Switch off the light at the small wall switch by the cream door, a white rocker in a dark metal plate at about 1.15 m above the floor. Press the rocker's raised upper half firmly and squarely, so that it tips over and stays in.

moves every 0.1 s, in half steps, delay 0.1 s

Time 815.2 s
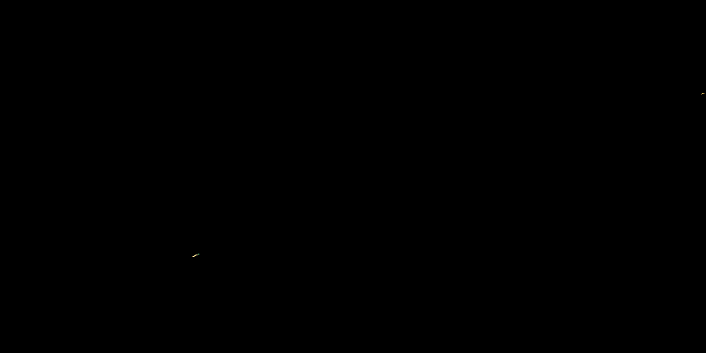C530 R465718558429500571500600500138e553709433 L397651518500600500600500500138e417625441

hold
hold
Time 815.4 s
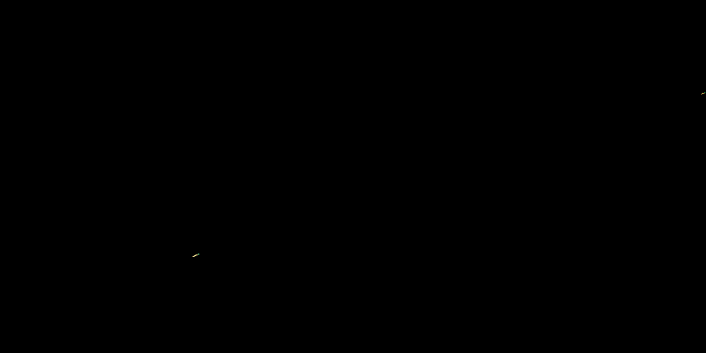C530 R465718559429500571500600500138e553709433 L397651518500600500600500500138e417625441

done
